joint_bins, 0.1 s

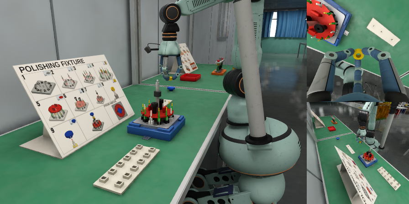R joints -32 -20 121 -8 69 124, 252 132 177, 0 -1 -100, 0 -100 1, 23, tips 0 -18 146, 17 10 147, -17 10 147. Torso joints 102. Base. Camera -66 1028 347, 38 -88 -29, -92 -40 0

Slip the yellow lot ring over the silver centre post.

114 134 119 125 133 143 14 128 128 128 128 128 128 128 128 128 128 128 128 128
